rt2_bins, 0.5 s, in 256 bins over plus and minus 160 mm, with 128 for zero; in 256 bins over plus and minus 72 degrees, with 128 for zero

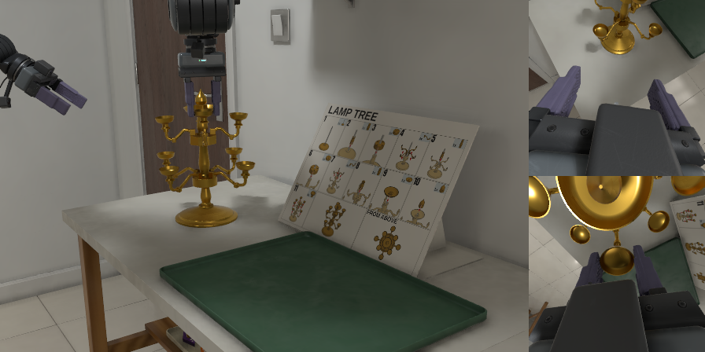R 322 -100 270, 0 0 -100, 56 -83 0, 44. L 309 238 275, 24 -77 -59, -95 -30 0, 94. Base. Camera -828 -702 450, 90 36 -25, 37 -93 -2

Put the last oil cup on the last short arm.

0 128 128 121 128 128 128 162 128 128 128 128 128 128 0 128 128 128
